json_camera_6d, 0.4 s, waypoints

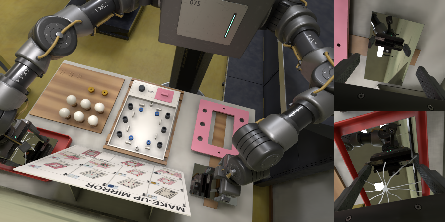R -480 124 681, -10 47 88, -24 85 -48, 109. L 179 235 674, -10 47 88, -24 84 -48, 110. Base. Camera 767, 10 -47 -88
{"right": {"position": [-0.480, 0.124, 0.681], "rotation": [0.967, 0.255, -0.026, -0.236, 0.846, -0.478], "gripper": 0.109}, "left": {"position": [0.179, 0.235, 0.674], "rotation": [0.965, 0.259, -0.031, -0.242, 0.844, -0.478], "gripper": 0.110}, "base": [0.000, 0.000, 0.000]}

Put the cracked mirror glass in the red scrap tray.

{"right": {"position": [-0.482, 0.138, 0.706], "rotation": [0.967, 0.255, -0.025, -0.236, 0.845, -0.479], "gripper": 0.104}, "left": {"position": [0.180, 0.235, 0.674], "rotation": [0.965, 0.259, -0.031, -0.242, 0.844, -0.479], "gripper": 0.110}, "base": [0.000, 0.000, 0.000]}
